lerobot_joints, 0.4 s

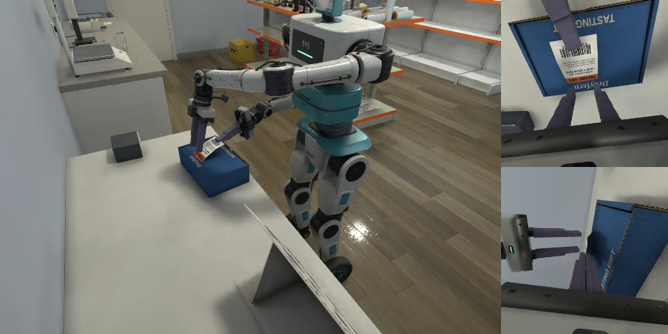R joints -21 8 -22 119 -9 -17 -80, 472 -66 905, 92 35 -18, -18 -2 -98, 0. L joints 88 -4 -100 61 78 -76 77, 570 -44 916, 25 5 -97, -17 99 0, 40. Torso joints 409. Base. Camera 761 954 1522, -31 -75 -58, -92 39 -1
{"right_j1.pos": -20.5, "right_j2.pos": 7.8, "right_j3.pos": -22.2, "right_j4.pos": 118.5, "right_j5.pos": -8.5, "right_j6.pos": -17.2, "right_j7.pos": -79.7, "right_grip.pos": 0, "left_j1.pos": 87.7, "left_j2.pos": -3.7, "left_j3.pos": -100.4, "left_j4.pos": 60.5, "left_j5.pos": 78.4, "left_j6.pos": -76.4, "left_j7.pos": 76.7, "left_grip.pos": 31, "t1.pos": 408.6, "forward.pos": 0.0, "left.pos": 0.0, "turn_left.pos": 0.0}

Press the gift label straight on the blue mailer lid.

{"right_j1.pos": -21.0, "right_j2.pos": 7.9, "right_j3.pos": -21.9, "right_j4.pos": 117.3, "right_j5.pos": -8.7, "right_j6.pos": -15.5, "right_j7.pos": -79.5, "right_grip.pos": 0, "left_j1.pos": 86.7, "left_j2.pos": -3.8, "left_j3.pos": -100.8, "left_j4.pos": 60.5, "left_j5.pos": 77.6, "left_j6.pos": -75.7, "left_j7.pos": 77.2, "left_grip.pos": 32, "t1.pos": 408.5, "forward.pos": 0.0, "left.pos": 0.0, "turn_left.pos": 0.0}
